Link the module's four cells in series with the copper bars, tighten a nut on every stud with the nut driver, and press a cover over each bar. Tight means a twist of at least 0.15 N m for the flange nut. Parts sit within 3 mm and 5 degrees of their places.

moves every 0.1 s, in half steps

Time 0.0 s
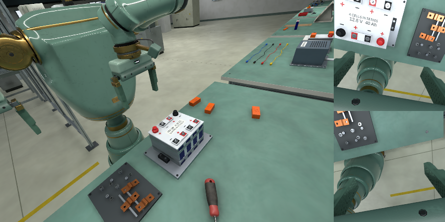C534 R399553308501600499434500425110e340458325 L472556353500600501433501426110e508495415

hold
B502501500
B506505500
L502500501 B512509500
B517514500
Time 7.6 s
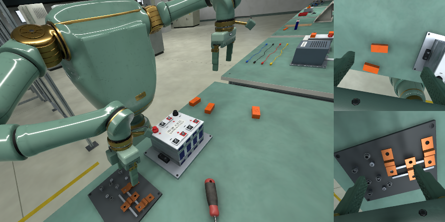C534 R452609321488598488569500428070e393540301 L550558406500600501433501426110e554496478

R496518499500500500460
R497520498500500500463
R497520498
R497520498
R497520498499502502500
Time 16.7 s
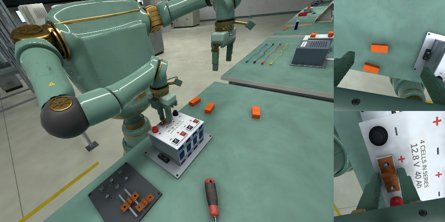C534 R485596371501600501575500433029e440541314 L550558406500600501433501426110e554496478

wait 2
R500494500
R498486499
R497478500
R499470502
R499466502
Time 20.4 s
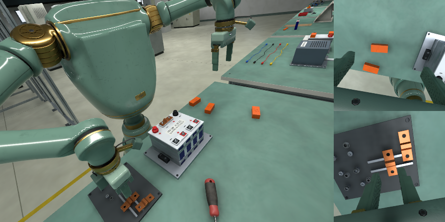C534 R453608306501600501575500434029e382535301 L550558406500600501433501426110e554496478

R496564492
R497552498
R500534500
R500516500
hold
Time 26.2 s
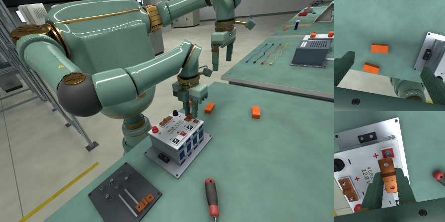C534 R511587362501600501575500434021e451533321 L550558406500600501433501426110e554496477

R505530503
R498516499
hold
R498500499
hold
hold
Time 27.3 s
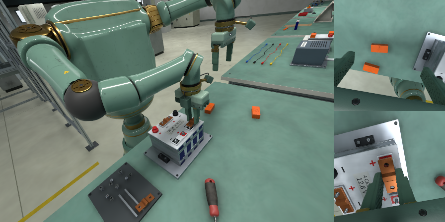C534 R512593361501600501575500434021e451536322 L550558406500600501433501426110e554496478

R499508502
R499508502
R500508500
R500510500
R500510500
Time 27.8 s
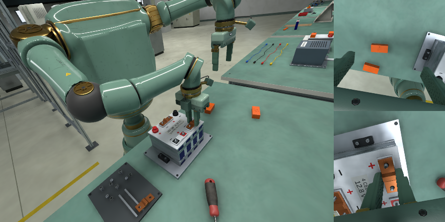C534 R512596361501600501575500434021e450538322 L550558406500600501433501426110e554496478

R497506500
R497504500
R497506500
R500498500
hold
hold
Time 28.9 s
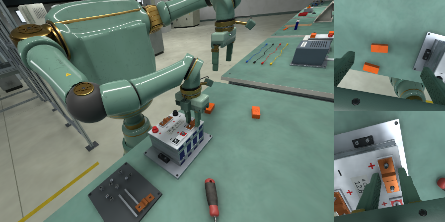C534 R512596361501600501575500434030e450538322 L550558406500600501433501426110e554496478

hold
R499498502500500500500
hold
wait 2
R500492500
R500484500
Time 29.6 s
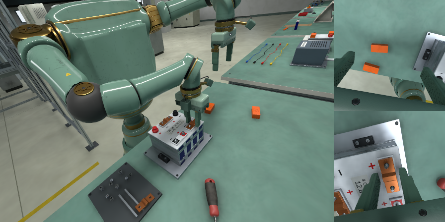C534 R512596362501600501575500434032e450538322 L550558406500600501433501426110e554496477

R499472502
R499466502
R500462500
R498464499
R498470499
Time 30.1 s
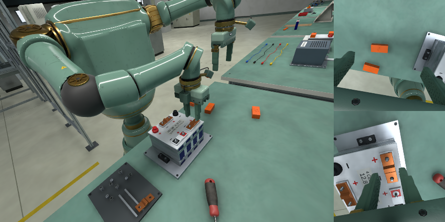C534 R512587362501600501575500434032e451532321 L550558406500600501433501426110e554496477

R500478500
R499488502
hold
hold
R489500485499500502500
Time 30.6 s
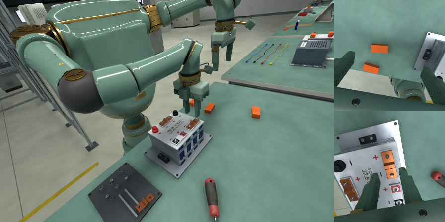C534 R512585362501600501575500434032e452530320 L550558406500600501433501426110e554496477

R477498469496500502500
R462498453495502504500
R453500445494502505500
R448500439493502507500
R446500438493500507500
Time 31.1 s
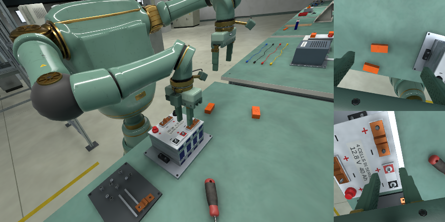C534 R503585350498600496574499433032e443528312 L550558406500600501433501426110e554496478

R445500439493500507500e453494467
R443500438491502509500
R445500436493502510500
R445500436494502508500
R447508440493502507500
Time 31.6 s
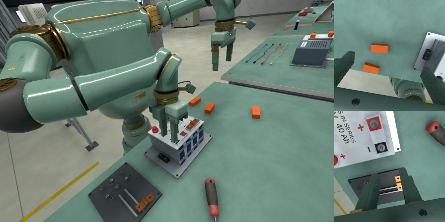C534 R489585333491599490574500432032e430526304 L550558406500600501433501426110e554496478

R450516443493502507500
R453526445e449518486
R456534447498500503500
R459542451
R461546455
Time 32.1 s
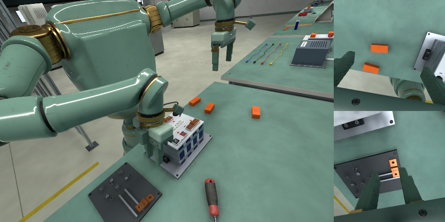C534 R477592319488598487573500432032e417530300 L550558406500600501433501426110e554496478

R462552456
R464556457
R466556459
R469556464
R477562474
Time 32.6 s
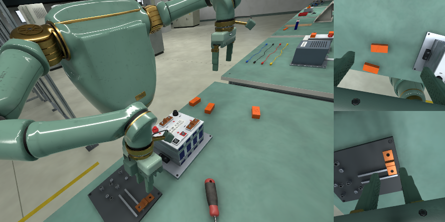C534 R468607308487598487573500432032e406537300 L550558406500600501433501426110e554496478

R481564482
R488554489
R495538494
R498520499
hold
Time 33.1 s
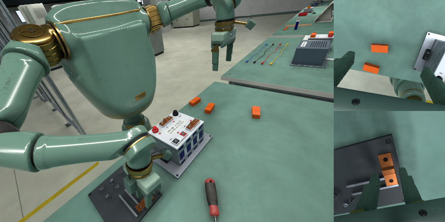C534 R465619305487598487573500432032e404543302 L550558406500600501433501426110e554496478

hold
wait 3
R500502500
R500504500
R500508500
R500512500
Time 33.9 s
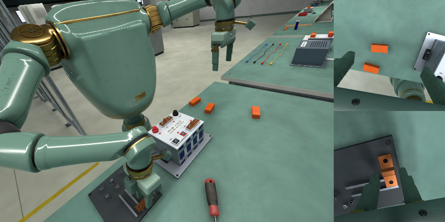C534 R466620305488598487573500432032e404543303 L550558406500600501433501426110e554496477

R499512502
R499512502
R499510502
R499508502
hold
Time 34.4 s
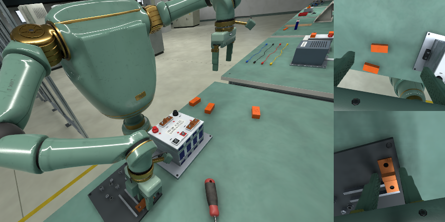C534 R465623305487598487573500432032e404545303 L550558406500600501433501426110e554496477

hold
hold
R498500499500500500480
hold
hold
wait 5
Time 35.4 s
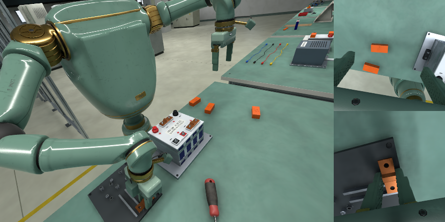C534 R465623305487598487573500432021e404545303 L550558406500600501433501426110e554496478

R503484502
R505468506
R509448511502500497500
R510436517503500495500
R515432520506498495500
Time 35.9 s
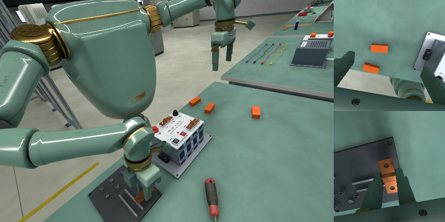C534 R467612307490599488573499432021e404541301 L550558406500600501433501426110e554496477

R519432525510498492500
R520434527511498491500
R519438525511498491500
R519438525509498491500
R522438528509498491500
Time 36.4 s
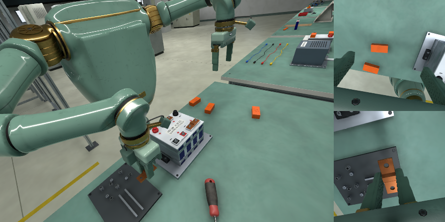C534 R472595314498600496575499434021e403534299 L550558406500600501433501426110e554496477

R526448533507498493500
R530460541508498496500
R535472547504500498500
R542480552
R544486553
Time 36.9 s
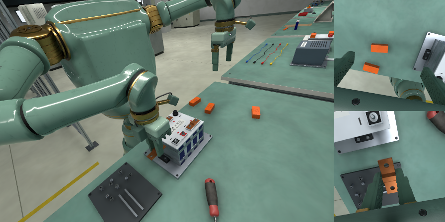C534 R481587326501600500575499434021e412530299 L550558406500600501433501426110e554496477

R544488553
R541488553
R541488553
R541492553
R542500552
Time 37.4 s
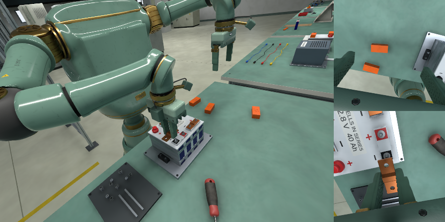C534 R492585339501600500575499434021e427529303 L550558406500600501433501426110e554496477

R539514545
R531526536
R517530522e516530519
R504526508
R499516502
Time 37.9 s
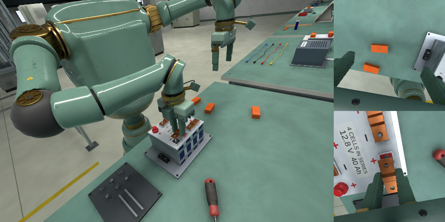C534 R498591346501600500575500434021e435534309 L550558406500600501433501426110e554496477

hold
hold
hold
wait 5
R499502502
R500506503
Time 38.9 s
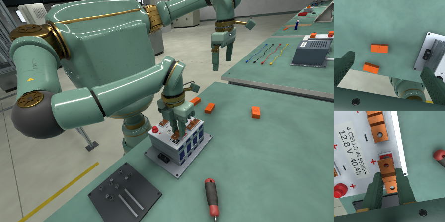C534 R498592346501600500575499434021e435534309 L550558406500600501433501426110e554496478

R500508503
R502506501
R500508500
R499508502
R499510502
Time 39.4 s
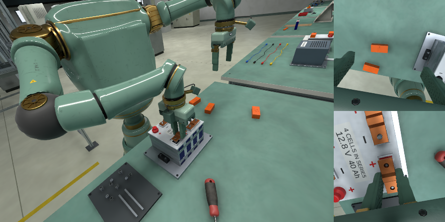C534 R498594346501600500575499434021e435536309 L550558406500600501433501426110e554496477

R500508500
R500510500
R500508500
R500506500
R500504500
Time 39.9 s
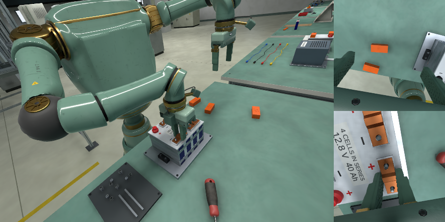C534 R498596346501600500575499434021e435537310 L550558406500600501433501426110e554496477

hold
R499506502
R499508502
R500500500
hold
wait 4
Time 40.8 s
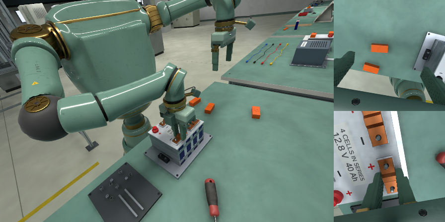C534 R498596346501600500575499434021e435537310 L550558406500600501433501426110e554496478

R499500502500500500515
R499500502500500500509
hold
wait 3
R500496500
R499490502
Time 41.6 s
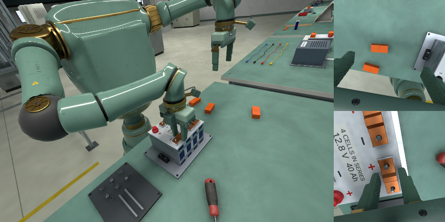C534 R498596346501600500575499434030e435537310 L550558406500600501433501426110e554496478

R497482500
R497470500
R499462502
R500460500
R500464500
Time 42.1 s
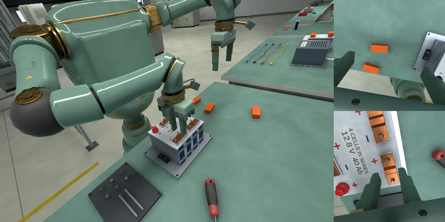C534 R498590346501600500575499434030e435532308 L550558406500600501433501426110e554496477

R500472500
R500482500
hold
hold
hold
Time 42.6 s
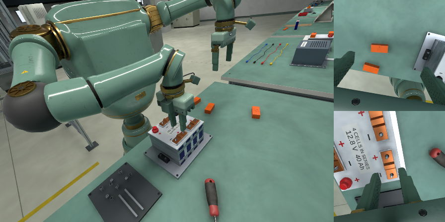C534 R498585346501600500575499434030e436529308 L550558406500600501433501426110e554496477

R485500494500496500503
R469500485500492500500
R453500477500490500497
R441502468500488500494
R435504467500488500500
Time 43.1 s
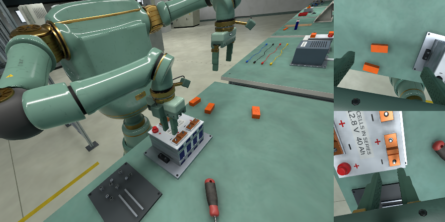C534 R490585341502600500579499439027e427530303 L550558406500600501433501426110e554496478

R433504467502488501500
R434506468502486501500
R434510468502486501500
R436518469499486502500
R438522471499484502497e429516496
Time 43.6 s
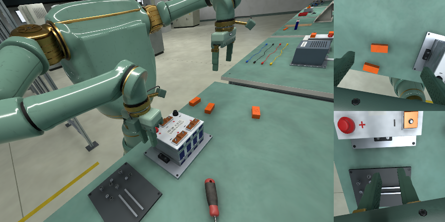C534 R473588333501600501586499449027e408531298 L550558406500600501433501426110e554496478

R440526475499484502507
R438530476500484500500
R439534479500482500500
R437536478500482500500
R439534479500484500500
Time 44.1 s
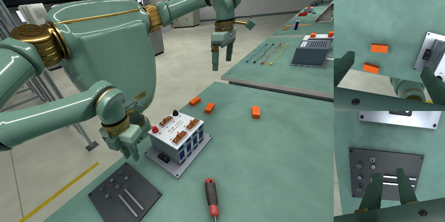C534 R457596326501600501593500463024e389534299 L550558406500600501433501426110e554496478

R438532481500484500503
R439530482499484502500
R442532481499484502495
R449540481500486500500
R459548486500488500500
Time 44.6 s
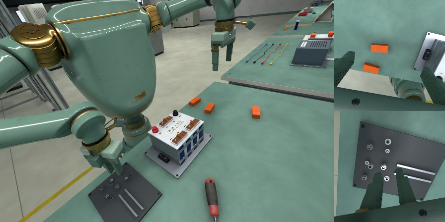C534 R442605321500600501597500477022e374532302 L550558406500600501433501426110e554496478

R473556490500492500500
R485560494
R492548497
R497532498
R498516499
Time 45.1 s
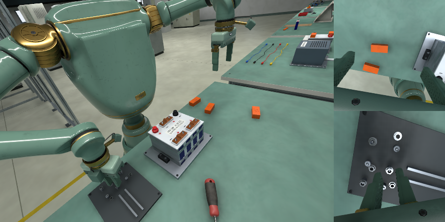C534 R438618320500600502598500480022e372536304 L550558406500600501433501426110e554496478

hold
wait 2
R500500500
R500502500
R500506500
R502506501
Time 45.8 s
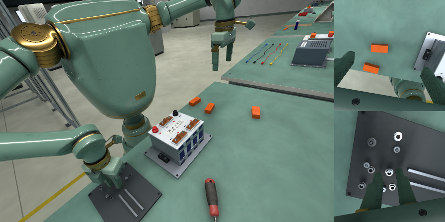C534 R438619319500600501598500480022e372537305 L550558406500600501433501426110e554496477

R502508501
R500508503
R499506502
R500504500
hold
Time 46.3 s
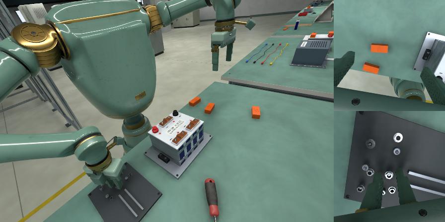C534 R438621320500600501598500480022e373538305 L550558406500600501433501426110e554496477

hold
hold
R500500500500500500478
hold
R500500500
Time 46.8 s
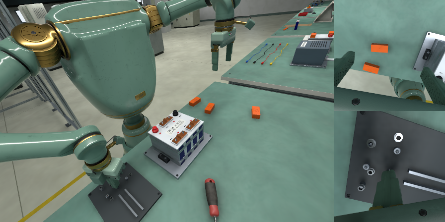C534 R438621320500600501598500480000e372537305 L550558406500600500433501426110e554496477

R503502500500500500510
hold
R502502501
hold
R500500500
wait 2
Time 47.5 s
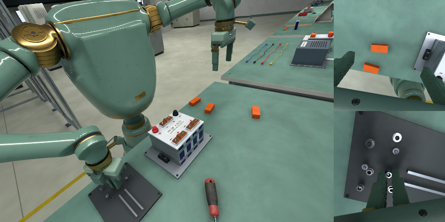C534 R438621320500600501598500480010e373538305 L550558406500600501433501426110e554496477

hold
hold
R500500500500500500510
hold
hold
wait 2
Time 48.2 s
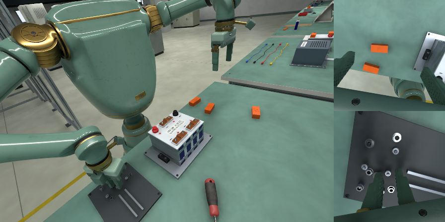C534 R438621319500600501598500480020e373538305 L550558406500600501433501426110e554496478

hold
hold
R499492502
R499484502
R502480504501498498500
